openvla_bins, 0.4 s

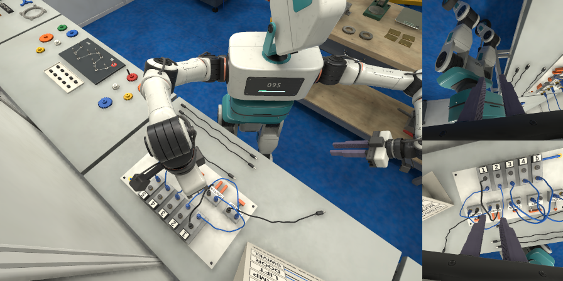R -49 114 570, 7 45 89, -50 -76 42, 27. L 491 34 837, -60 4 80, -53 73 -44, 28. Base. Camera 1767, 0 -49 -87

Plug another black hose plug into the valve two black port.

141 128 130 126 122 103 55 128 128 128 128 128 128 55 128 128 128
